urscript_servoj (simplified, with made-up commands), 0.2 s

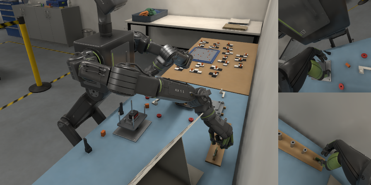R joints 102 25 -122 81 68 -47 72, 626 -126 76, 0 0 -100, 100 0 0, 17, tips 15 31 124, 24 63 126, 6 63 125, -10 40 66, -21 39 60. L joints 68 20 -64 121 113 -96 -53, 229 16 157, 0 1 -100, 91 41 1, 37, tips 15 -21 124, 23 -72 125, 6 -73 125, -10 -40 66, -21 -39 59. Torso joints 376. Base. Camera 654 -821 673, -42 76 -50, 88 48 -2
right: servoj([1.7862, 0.4283, -2.1285, 1.4152, 1.1846, -0.8214, 1.2571])
right: rq_move(210)
right: set_thumb([0.015, 0.031, 0.124])
right: set_index([0.024, 0.063, 0.126])
right: set_middle([0.006, 0.063, 0.125])
right: set_ring([-0.010, 0.040, 0.066])
right: set_little([-0.021, 0.039, 0.060])
left: servoj([1.1944, 0.3459, -1.1169, 2.1067, 1.9656, -1.6691, -0.9246])
left: rq_move(158)
left: set_thumb([0.015, -0.021, 0.124])
left: set_index([0.023, -0.072, 0.125])
left: set_middle([0.006, -0.073, 0.125])
left: set_ring([-0.010, -0.040, 0.066])
left: set_little([-0.021, -0.039, 0.059])
set_torso([0.376])
set_base([0.000, 0.000, 0.0000])

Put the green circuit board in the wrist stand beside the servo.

right: servoj([1.7747, 0.4330, -2.1350, 1.4220, 1.1526, -0.8207, 1.2853])
right: set_middle([0.006, 0.062, 0.125])
right: set_ring([-0.011, 0.040, 0.066])
right: set_little([-0.021, 0.039, 0.059])
left: set_thumb([0.015, -0.020, 0.124])
left: set_index([0.023, -0.073, 0.126])
left: set_little([-0.022, -0.039, 0.059])
set_base([0.000, 0.000, 0.0001])
